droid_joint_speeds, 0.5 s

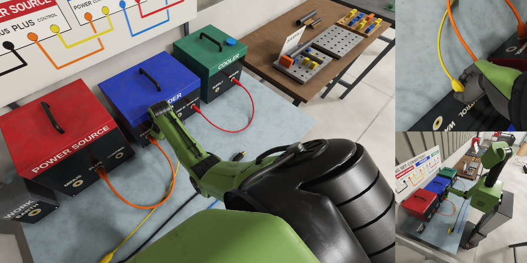R joints 23 -2 69 -76 -115, 577 -178 73, 48 -51 -71, -16 75 -64, 18, tips 19 34 124, 24 67 125, 7 65 125, -10 43 55. Torso joints 909. Base. Head -33 58. Camera 104 -38 800, 45 -29 -85, -55 -84 0

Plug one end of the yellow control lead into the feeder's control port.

[0.01, 0.02, -0.03, 0.01, 0.00, 0.97, -0.003, 0.000, 0.000, 0.000, 0.000, 0.000, 0.000, 0.000, 0.000, 0.000, 0.000, 0.000, 0.000, 0.000, 0.000, 0.000, 0.00, 0.00]
